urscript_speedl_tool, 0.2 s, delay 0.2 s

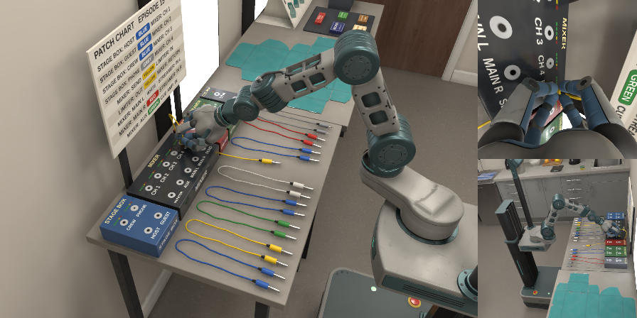R -146 823 971, -69 67 28, -19 -54 82, 10, tips 0 -12 156, 17 0 157, 0 17 157, -10 0 155. Base. Camera 1758, 1 68 73, 100 -2 0

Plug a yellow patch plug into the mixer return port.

speedl(in_tool([0.001, 0.001, -0.003, 0.00, 0.00, 0.00]), a=5)
rq_move(255)
set_thumb([0.000, 0.013, -0.007])
set_index([-0.016, 0.000, -0.004])
set_middle([0.000, -0.015, -0.004])
set_ring([0.013, 0.000, -0.004])
set_base([0.000, 0.000, 0.00])
